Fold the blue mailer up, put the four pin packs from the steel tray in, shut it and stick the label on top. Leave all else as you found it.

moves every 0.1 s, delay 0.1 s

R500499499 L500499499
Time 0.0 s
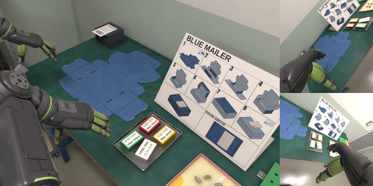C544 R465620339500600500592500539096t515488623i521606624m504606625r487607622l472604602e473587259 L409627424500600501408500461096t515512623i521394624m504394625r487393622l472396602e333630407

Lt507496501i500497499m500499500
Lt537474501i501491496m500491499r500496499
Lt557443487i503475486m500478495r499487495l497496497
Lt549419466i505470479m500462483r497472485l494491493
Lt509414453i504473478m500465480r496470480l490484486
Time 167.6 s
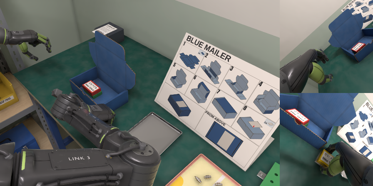C544 R466671386502600502574497567042t515519624i524576625m507575625r490541557l479541553e500615313 L400638455531593520421537452046t515484624i524423625m506423625r490460566l479461559e305634403

R501485498
R500472498
R499461500e505481506
R497457510e503479515
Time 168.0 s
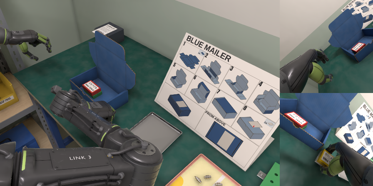C544 R467665386502600503574497567042t515519624i524577625m507575625r490542557l478541552e501613313 L400638455531593520421537452046t515484624i524423625m506423625r490460566l479461559e305634403

R494459521e497481525
R491471534e490486534
R489483543
R487494547
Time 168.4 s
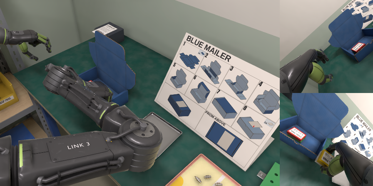C544 R465649395502600503574497567042t515519624i524577625m507575625r490542557l478542552e499605322 L400638455531593520421537452046t515484624i524423625m506423625r490460566l479461559e305633403

R487499545
R489503535
R493503523
R497502511
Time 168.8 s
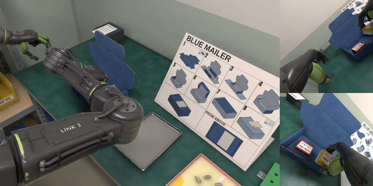C544 R459649414502600502574497567042t515519624i524577625m507575625r490542557l478542552e490605337 L400638455531593520421537452046t515484624i524423625m506423625r490460566l479461559e305634403

hold
hold
hold
R507508502
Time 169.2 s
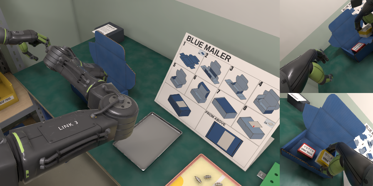C544 R458650417502600502574497567042t515519624i524577625m507575625r490542557l478542552e488605339 L400638455531593520421537452046t515484624i524423625m506423625r490460566l479461559e305634403

R513517505
R512523505e499507498
R508525503e498508498
R505526502e496511499
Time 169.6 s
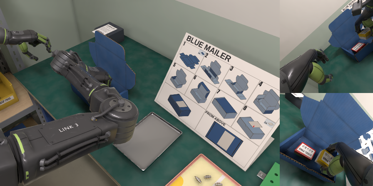C544 R462657419502600502574497567042t515519624i524577625m507575625r490542557l478542552e488607338 L400638455531593520421537452046t515484624i524423625m506423625r490460566l479461559e305634403

R503525501e495512499
R501519500
R501512499
R501507499
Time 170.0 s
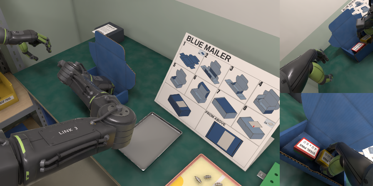C544 R464668420502600502574497567042t515519624i524577625m507575625r490542557l478542552e486613337 L400638455531593520421537452046t515484624i524423625m506423625r490460566l479461559e305633403

R501504499t500511499i500496500m499494499r500501499l500500499
Rt500504500i500499500m500498500l500500499
Rt500499500i500501500m500501500r500499500l500500501
Rt500497500i500503500m500503500r500499501l500500501
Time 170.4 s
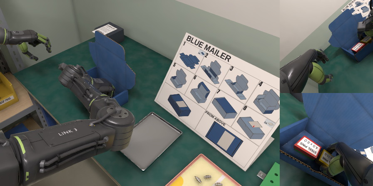C544 R464670420502600503574497567042t515519624i524577625m506576625r490543556l478542551e486613337 L400638455531593520421537452046t515484624i524423625m506423625r490460566l479461559e305633403

Rt500495500i500505500m500505500
Rt500492500i500505500m500506500r500499502l501498502
Rt500492500i500502500m500504500r500499506l501499503
Rt500492500l501498504
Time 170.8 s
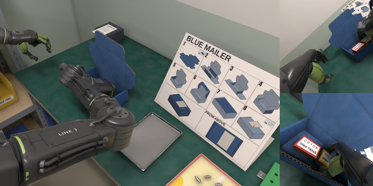C544 R464670420502600503574497567051t515516624i524582625m507581625r490541557l478541552e486613337 L400638455531593520421537452046t515484624i524423625m506423625r490460566l479461559e305633403

Rt500493500l501499505
R499499498r500500502
R499496498r500500502
R499479498r500500502l500500502
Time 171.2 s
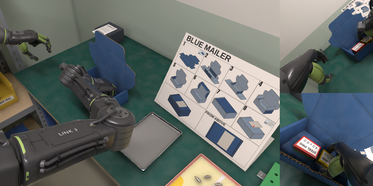C544 R464670420502600502574497567059t515508624i524582625m507583625r490540563l479539558e486613337 L400638455531593520421537452046t515484624i524423625m506423625r490460566l479461559e305634403

R499461498t500499500r500500502l500500501
R498451497t500502500e507476505
R496454495t500503500e506476505
R497471496t500503500
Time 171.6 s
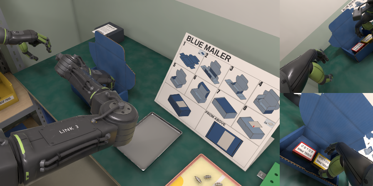C544 R463657420502600503574496567060t515507624i524582625m507583625r490540565l479539559e488607338 L400638455531593520421537452046t515484624i524423625m506423625r490460566l479461559e305634403

R499489498t500502500
hold
hold
R502497491503501503500t500502500i500499500m500499500 L505488495500499500500
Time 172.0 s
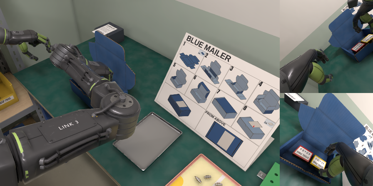C544 R463649419502600503574497567057t515510624i524582625m507583625r490540566l479539559e489604339 L400638455531593520421537452046t515484624i524423625m506423625r490460566l479461559e305633403

R506494482507502506500t500501500 L510477491
R513492474512503508500t500506500i499497500m500497500l500500499 L519467487500498500500
R517490469515503510500t500501500i500499500m500499500l501500500 L525462485500497501500
R520489468515503511500t500505500i500497500m500497500 L531461484500497501500
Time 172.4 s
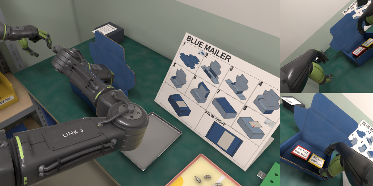C544 R465647413495599513576495565054t515512624i524581625m507581625r490540566l479539559e495606329 L404630452531593521422537450046t515484624i524423625m506423625r490460566l479461559e310633407

R522489471515504512500t500501500i500499500m500499500l500500501e521503444 L534463486500497501500
R523490474515504512500t500499500 L536466487499497500500
R525490476515503511500t500499500 L538469488499497500500
R528491478515503511500 L541473488500497500500
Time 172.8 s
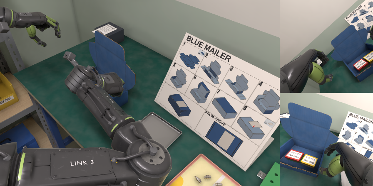C544 R474643402480591535580495559049t515515624i524579625m506579625r490540566l479539560e505608305 L419614447529593521424536446046t515484624i524423625m506423625r490460566l479461559e330628419

R531491480516504511500t500501500m500499500 L543475488500497500500
R533491484516504511500t500506499i500497500m500497499r500500499l501500499 L544478490500497500500
R533492489515503511500t500501500i500500501m500499500r500500501l501500500 L545481493500497500500
R533493496515503511500t500504500i500498500m500498500r500500499l500500499e498494471 L547485496500497500500
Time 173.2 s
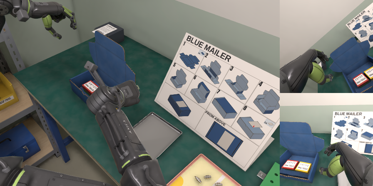C544 R487639394469577556584495554047t515516624i524579625m506578625r490540566l479539560e506607282 L437604442527594522426535442046t515484624i524423625m506423625r490460566l479461559e354622425

R532495504516504511500t500499500i500499500m500500501r500500501l500500501e497499483 L548488498500497500500
R529497512516504511500t500505500i500497500m500498500r500500499l500500499 L548494501500497500500
R525498518515504511500t499500500i500499500m500499500r500500501l501500500 L546499504500498500500
R517499518512503509500t500499500 L536503506500498500500e523488495
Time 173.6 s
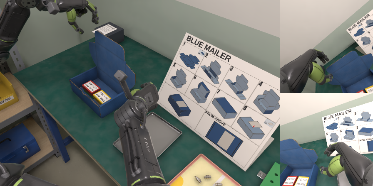C544 R501636396461556573587497549043t515518624i524577626m506577626r490540566l479539560e505607273 L459599441525594523429534439046t515484624i524423625m506423625r490460566l479461559e374614423

R509499514509502506500 L523503506e509488501
R502499508 L509502504e502493502
hold
hold
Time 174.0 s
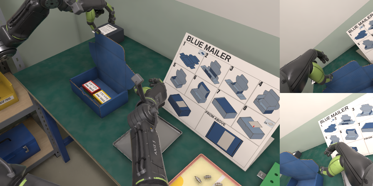C544 R506636402458542581589500546044t515518624i524576625m506576625r490540566l479539559e503613277 L470601443524594523429533437046t515484624i524423625m506423625r490460566l479461559e380609422

hold
hold
hold
R498498500 L498499501
R497498501
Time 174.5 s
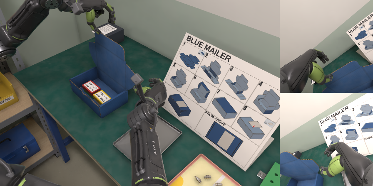C544 R506636402459542581589500546044t515517624i524576625m506576625r490540566l479539559e503613277 L470601444525594523430534438046t515484624i524423625m506423625r490460566l479461559e380609422

hold
L498499500
hold
hold
L498509499t501496500i500502500m500501500
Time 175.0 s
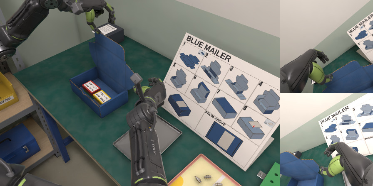C544 R506636403459542581589500546044t515517624i524576625m506576625r490540566l479539559e503613277 L470601444525594523430534438046t515484624i524423625m506423625r490460566l479461559e380609422

L498518499500500499500t501492499i500504499m500504499r500500498l500500498
L498523499501500499500t500497500i500502500m500502500r500500499l501500500
L498522499t500493499i500504499m500504499r500500498l500500499
L498522499t500500501i500501500m500500501r500500501l500500501
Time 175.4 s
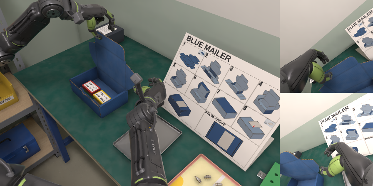C544 R506636403459542581589500546044t515517624i524576625m506576625r490540566l479539559e503613277 L470609444525594524430535438038t515479624i524425625m506426625r490460565l479461558e377614422

L498521499500500499500t500494500i500503500m500503500r500499500l500499500
L498515500t500498501i500503501m500504501r500500502l500500501
L498507500t500497500m500505500r500500501
Lt500497500i500504500m500505500
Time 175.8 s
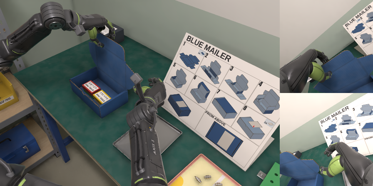C544 R506636403459542581589500546044t515517624i524576625m506576625r490540566l479539559e503613277 L470616443526593524430535438030t515474624i524429625m506430625r490460566l478461559e374619420

Lt500497500i500506500m500505500
Lt500497500m500505500
Lt500497500i500505500m500505500
Lt499497500i500506500m500505500
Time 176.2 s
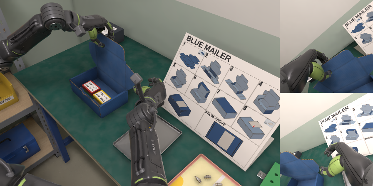C544 R506636403459542581589500546044t515517624i524576625m506576625r490540566l479539559e503613277 L470617443526593524430535438021t516471624i524435626m506436625r490460566l478461559e374620420

Lt499497500i500506500m500505500
Lt500497500i500506500m500505500
Lt500496500i500506500m500505500
Lt500496500i500506500m500505500
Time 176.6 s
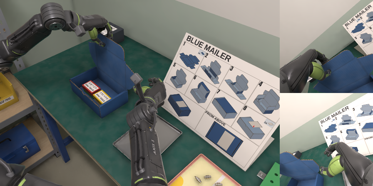C544 R506636403459542581589500546044t515517624i524576625m506576625r490540566l479539559e503613277 L470617443526593524430535438010t515467624i524442626m506442625r490460566l478461559e374620420

Lt500496501i500506500m500505500
Lt500496500i500505499m500505499
L498500499502500498500t500495500i500503499m500504500
L496501497506500493500t501487495i498508497m500505497r500500499
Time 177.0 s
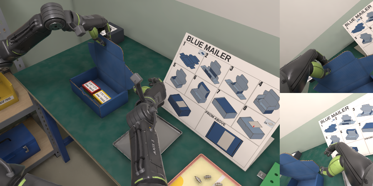C544 R506636403459542581589500546044t515517624i524576625m506576625r490540566l479539559e503613277 L470617443526593524430536438001t515464625i524448626m506448625r490460566l478461559e374620420

L493502496510500489500t503474488i496513494m499511493r500500497l501499498
L493503495511500488500t505463480i494520491m498517489
L493503495511500488500t505465481m498516490r500500497l501499497
L494503495511500488500r500500497e480518493
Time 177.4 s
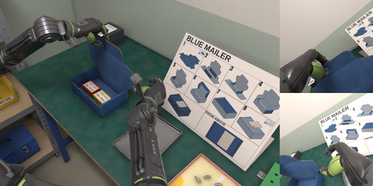C544 R506636403459542581589500546044t515517624i524576625m506576625r490540566l479539559e503613277 L468617442540584537437554444000t515461624i524449626m507449625r490460563l479460557e368626418

L494503496511500488500t505465481r500500497l500500498
L494503496511500488500r500500497l500500498
R499499500 L493505495511500487500
L491509494512500486500i494520490r500499497l500499498
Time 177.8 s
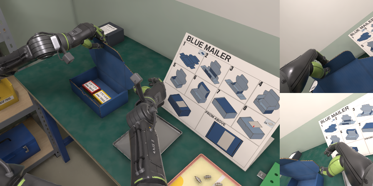C544 R506636403459542581589500546044t515517624i524576625m506576625r490540566l479539559e503613277 L467618441553570549448572454000t515461624i524449626m506449625r490460560l479460554e360634415

L491512493513500485500
L492516494514500485500
L494520496513500486500t505466482r500499498l500499498e485528467
L496523498512500487500e489524467
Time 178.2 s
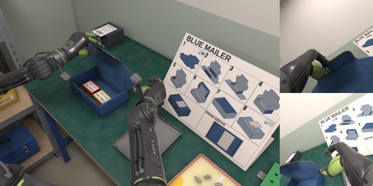C544 R506636402459542581589500546044t515517624i524576625m506576625r490540566l479539559e503613277 L464620438566546560466589469000t515460623i525449626m506448625r490459557l478459553e352645404

L498526500511500488500e493516474
L500526502510500490500t505468483m498518490r499498499e496508487
L501522502508500492500e499503496
L501515501504501496500e500501499
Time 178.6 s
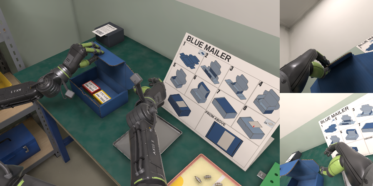C544 R506636402459542581589500546044t515517624i524576625m506576625r490540566l479539559e503613277 L463626438572523566483597485000t515461624i525449626m506448625r490457556l478458551e349652395

L500508501498500502500e500501497
L500500502493500509500e501504492
L499492502489500512500
L500487502488500514500
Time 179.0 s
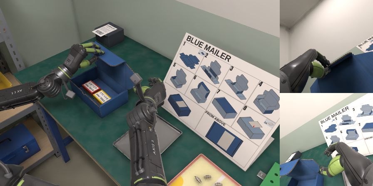C544 R506636402459542581589500546044t515517624i524576625m506576625r490540566l479539559e503613277 L464626438571527565480596482000t515461624i525449626m506449625r490457556l478458551e350652394

L501485503488500514500t504472487i495515493m499513493e508487522
L498487500490500512500t501488496i498505498m499504498e506486522
L493492495492500509500t500501500i500499500m501499500e500489516
L487491490494500507500t501503500i501497500m502497500e496492511
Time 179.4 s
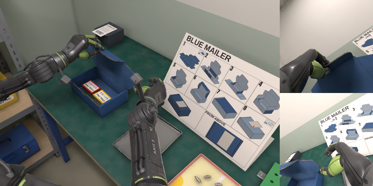C544 R506636403459542581589500546044t515517624i524576625m506576625r490540566l479539559e503613277 L463621437564551558462586466000t515462624i524448626m505448625r490457556l478458551e352648401

L483486486496500505500t501500500i500499500m501499500e495494509
L480481483496500505500t500501500i500498500m501498500
L478479482495500506500t500507500i501489500m501492500r500501502l500501501
L484485487496500504500t500519500i501477499m500481500r500502504l500502503
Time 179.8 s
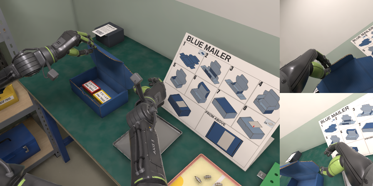C544 R506636403459542581589500546044t515517624i524576625m506576625r490540566l479539559e503613277 L456616431560558555456581461003t515464624i525446626m506446625r490457556l478458551e350646404

Li500480500m500480500r501503505l501502506
L499498500i498488500r500501506l501501504
Lm500494500
Lr500499503l500500502
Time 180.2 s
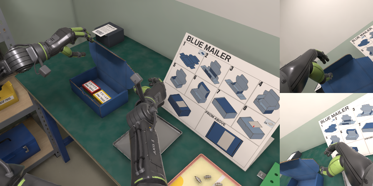C544 R506636403459542581589500546044t515517624i524576625m506576625r490540566l479539559e503613277 L454613429558561553454579459042t515482624i524424626m507425625r490459562l478460556e351645406

Lr500500502
L498499499r500500502l500500502
hold
L499499499r500501501
Ll501501501
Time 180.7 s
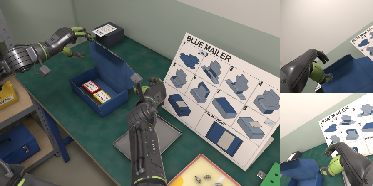C544 R506636403459542581589500546044t515517624i524576625m506576625r490540566l479539559e503613277 L454613429558561553454579459044t515483624i523424626m507424625r490459565l478460559e351645405

hold
hold
R496499504 L489499510493502499500
R493499509 L480499520486504497500
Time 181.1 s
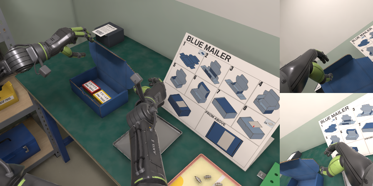C544 R506636403459542581589500546044t515517624i524576625m506576625r490540566l479539559e503613277 L454613429559562552454579459044t515483624i523424626m507424625r490460566l479461560e351645405

R492498512500501500500 L476500525483504496500
R492498511 L477501525482504496500e471486514
R495499506 L479502524482504496500e470485513
L480503525483504496500
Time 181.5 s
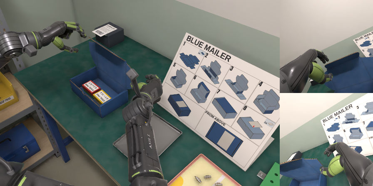C544 R503636407459542581589500545044t515517624i524576625m506576625r490540566l479539559e503616281 L445614439565569532455568442044t515483624i523424626m507424625r490460566l479461560e339640411

L481506525483504497500
L483506526483504497500
L484507527483503496500
L485508527483503496500
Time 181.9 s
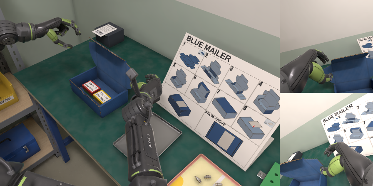C544 R503636408459542581589500545044t515517624i524576625m506576625r490540566l479539559e503616282 L437618451570571507454552428044t515483624i523424626m507424625r490460566l479461560e325632415

L487510527483504497500
L490511527483504496500
L492513527483504496500
L495514527483504496500
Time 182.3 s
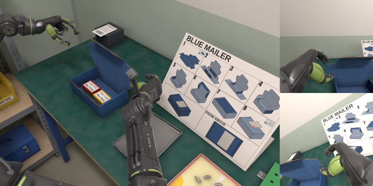C544 R503636408459542581589500545044t515517624i524576625m506576625r490540566l479539559e503616282 L433623461573567488453537420044t515483624i523424626m507424625r490460566l479461560e321627418

L499516526483504497500
L504518524483503497500
L510518521483503496500
L515518517483504496500
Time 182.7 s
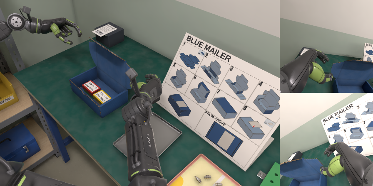C544 R503636408459542581589500545044t515517624i524576625m506576625r490540566l479539559e503616282 L433630471575557468450519416044t515483624i523424626m507424625r490460566l479461560e325625420

L520516511483504496500
L522514505484503497500
L515508501490502498500
L505502499
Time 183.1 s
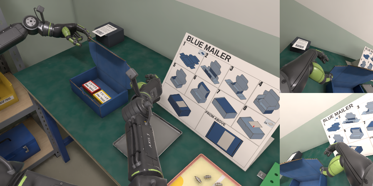C544 R503636408459542581589500545044t515517624i524576625m506576625r490540566l479539559e503616282 L442636475576543451445501416044t515483624i523424626m507424625r490460566l479461560e340627422

hold
hold
hold
hold
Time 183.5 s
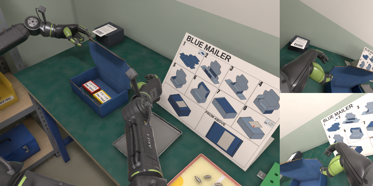C544 R503636408459542581589500545044t515517624i524576625m506576625r490540566l479539559e503616282 L442637475576542450445500416044t515483624i523424626m507424625r490460566l479461560e342627422

hold
R500499499 L500499499
L500499499
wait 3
Le509507495
Le515512492
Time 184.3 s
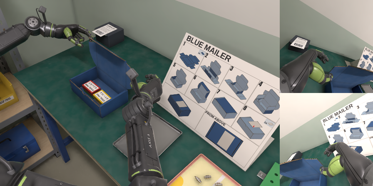C544 R503636408459542581589500545044t515517624i524576625m506576625r490540566l479539559e503616282 L442637475576543451445500416044t515483624i523424626m507424625r490460566l479461560e343627422

Le516512491
L500499499e517510491
Le518509491
Le514506493
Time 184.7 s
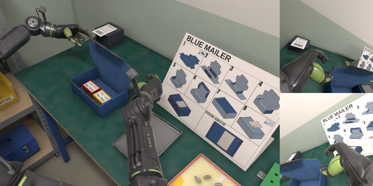C544 R503636407459542581589500545044t515517624i524576625m506576625r490540566l479539559e503616282 L443637475576542450445500416044t515483624i523424626m507424625r490460566l479461560e349632418

hold
R499499499
hold
hold
R493499507500499500500 L503498492500499500500
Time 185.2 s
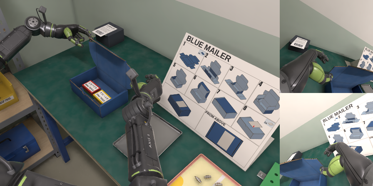C544 R503636407459542581589500545044t515517624i524576625m506576625r490540566l479539559e503616281 L443637475576543450445500416044t515483624i523424626m507424625r490460566l479461560e352633417

R486499514 L507498485501498500500
R483498518500498500500 L509499481501498501500
R484499517t500505500i500495500m500495500 L508499483t500495500i500506500m500505500
R488499511 L506499488500499500500
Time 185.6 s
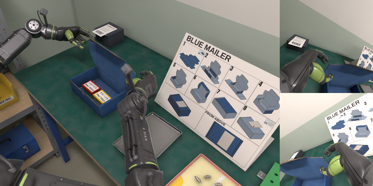C544 R498636414457542580588500547043t515517624i524576625m506576625r490540566l479539559e502618287 L446637469576544453447500415044t515482624i523424626m507424625r490460566l479461560e351636414

R493499505i500495500m500495500 L504499493i500506499m500505500
Rt500504500i500495500m500495500 Lt500496500i500506499m500505500
Ri500495500m500495500 Li500505500m500505500
Rt500503500i500495500m500495500 Lt500496500m500505500
